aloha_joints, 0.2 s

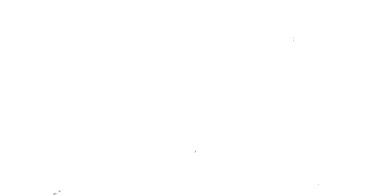R joints -40 134 21 109 35 -89 15, 574 -557 498, 49 -86 -14, 79 51 -34, 0, tips 0 0 146, 18 11 109, -18 11 108, -18 -11 108. L joints 102 4 -78 80 -81 105 -12, 467 -64 461, 0 0 -100, 0 -100 0, 126, tips 18 74 147, 18 -74 147, -18 -74 147, -18 74 147. Torso joints 535. Camera -183 -583 1329, 61 30 -73, 44 -90 0
[1.785, 0.071, -1.356, 1.393, -1.413, 1.827, -0.207, 1.00, 0.018, 0.074, 0.147, 0.018, -0.074, 0.147, -0.018, -0.074, 0.147, -0.018, 0.074, 0.147, -0.697, 2.344, 0.359, 1.903, 0.617, -1.558, 0.266, 0.00, 0.000, 0.000, 0.146, 0.018, 0.011, 0.109, -0.018, 0.011, 0.108, -0.018, -0.011, 0.108, 0.535]

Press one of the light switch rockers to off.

[1.785, 0.071, -1.356, 1.394, -1.413, 1.827, -0.207, 1.00, 0.018, 0.074, 0.147, 0.018, -0.074, 0.147, -0.018, -0.074, 0.147, -0.018, 0.074, 0.147, -0.707, 2.342, 0.357, 1.868, 0.609, -1.529, 0.256, 0.00, 0.000, 0.000, 0.146, 0.018, 0.011, 0.108, -0.018, 0.011, 0.108, -0.018, -0.011, 0.108, 0.535]
